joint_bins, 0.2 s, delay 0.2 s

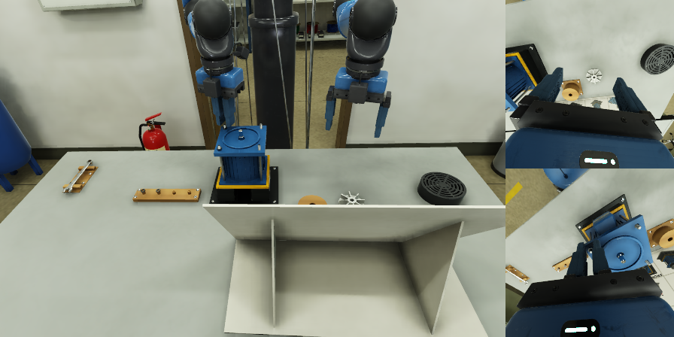R joints -16 -1 107 0 -107 37, 415 -121 172, 0 0 -100, 37 93 0, 15. L joints -7 5 101 0 -105 -13, 460 171 169, 0 0 -100, 34 94 0, 94. Torso joints 840. Camera 1042 -4 525, -78 -7 -63, -5 100 -6

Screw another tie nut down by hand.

128 128 129 128 128 90 42 128 128 128 128 128 128 255 128
